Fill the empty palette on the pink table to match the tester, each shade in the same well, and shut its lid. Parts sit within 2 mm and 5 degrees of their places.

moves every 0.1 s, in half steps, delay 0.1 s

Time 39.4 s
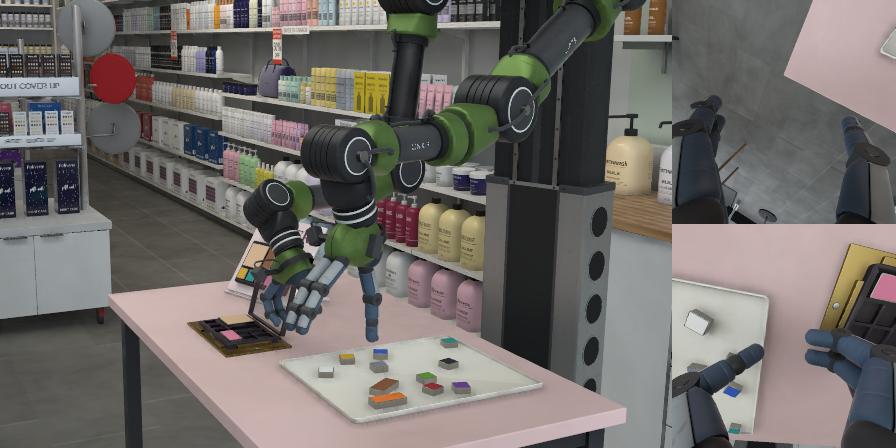C511 R481627665499600501431499572040t500471630i512529632m488528631e530561739 L500591554479595479568530567126t500575645i512426647m488426647e561521614

R601500401498480500500t500505498i500495498m500495498
R601500399498482500500t500501501i500497500m500498500
R601500401498482498500t500502500i500498500m500498500
R599500401498480498500t500499501m500500501
R595500405498480498500
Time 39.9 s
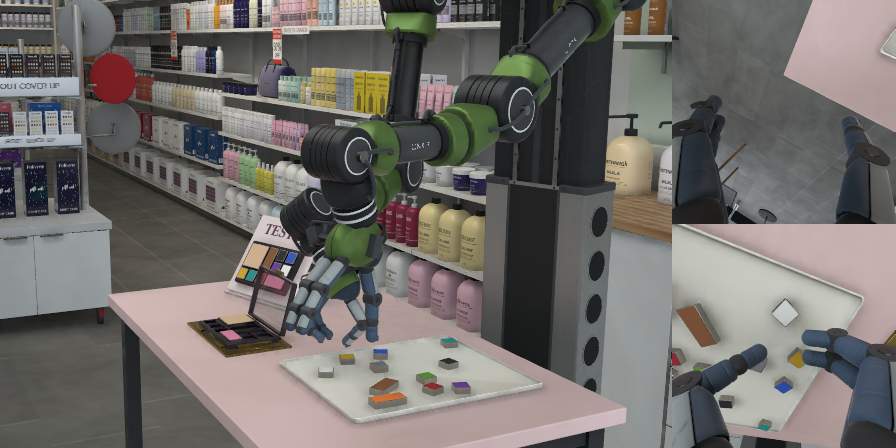C511 R502628644499600501421499562033t500475629i512525631m488525631e529560730 L500591554479595479568530567126t500575645i512426647m488426647e561521614

R587506413498482500500
R572518428498486500500
R552528450498490500500m500500499
R530532472
R514526490
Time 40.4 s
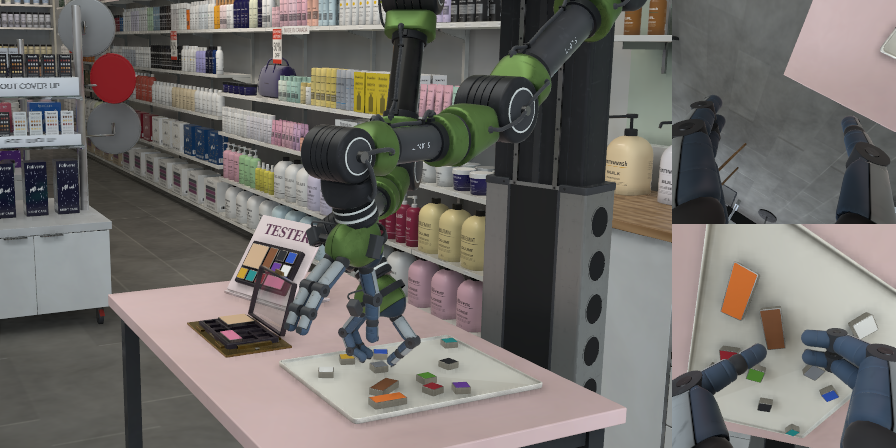C511 R519631627499600501415499552034t500474629i512525631m488525631e529556717 L500591553479595479568530567126t500575645i512426647m488426647e561521615

hold
hold
hold
hold
hold
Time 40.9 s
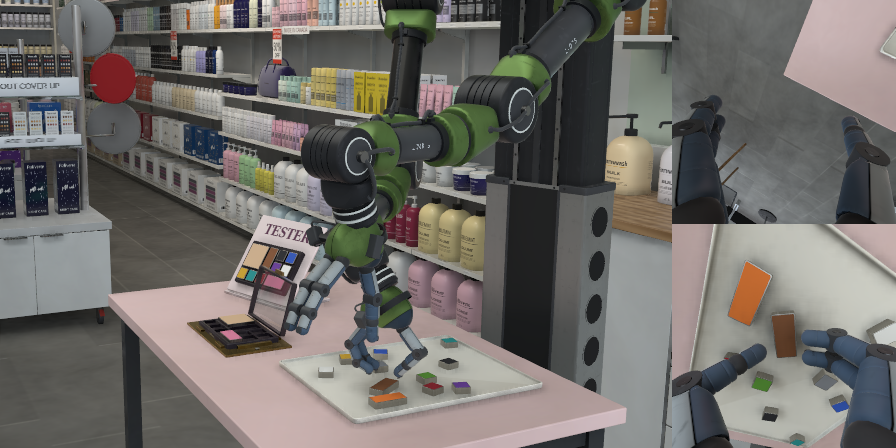C511 R520634625499600500414500551034t500474629i512525631m488525630e529556715 L500591554479595479568530567126t500575645i512426647m488426647e561521615

hold
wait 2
R500508504
R500516504
R500520504
R500518502
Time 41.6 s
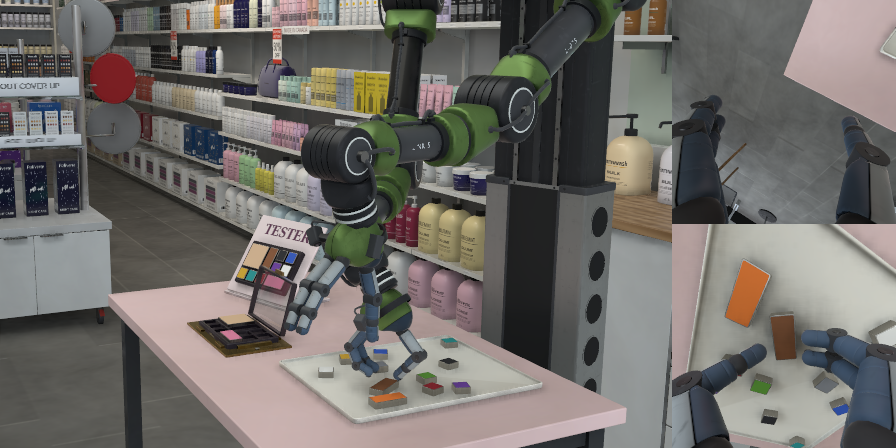C511 R520636625499600500414500551034t500474629i512525631m488525630e529556715 L500591553479595479568530567126t500575645i512426647m488426647e561521615

R500516502
R500512502
R502508504
R502504504
hold
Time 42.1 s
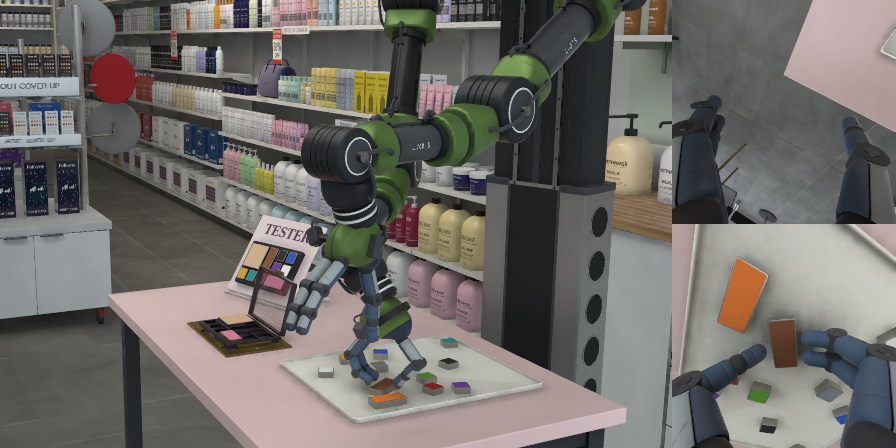C511 R520639625499600500414500551034t500474629i512525631m488525630e529555713 L500591553479595479568530567126t500575645i512426647m488426647e561521615

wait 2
Rt500508500i500492500m500492500
Rt500512500i500488500m500488500
Rt500511500i500489500m500488500
Rt500502499i500498499m500499499
Rt500501498i500499498m500499498
